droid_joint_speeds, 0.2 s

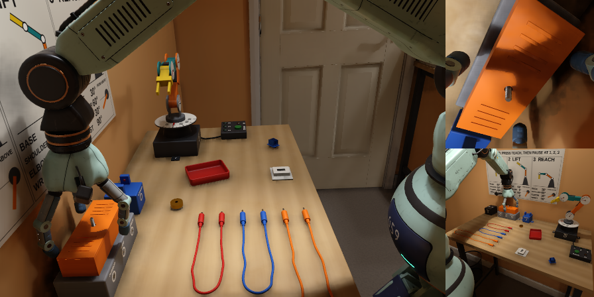R joints -5 44 70 -2 53 7, 619 56 86, 8 0 -100, 100 -2 8, 108, tips 0 -62 147, 54 31 147, -54 31 147. Torso joints 265. Base. Camera 371 509 433, 3 -90 -43, -100 0 -6

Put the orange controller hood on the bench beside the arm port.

[0.00, 0.04, 0.01, 0.00, -0.05, 0.00, 0.24, 0.000, 0.000, 0.000, 0.000, 0.000, 0.000, 0.000, 0.000, 0.000, 0.000, 0.000, 0.000, 0.00]
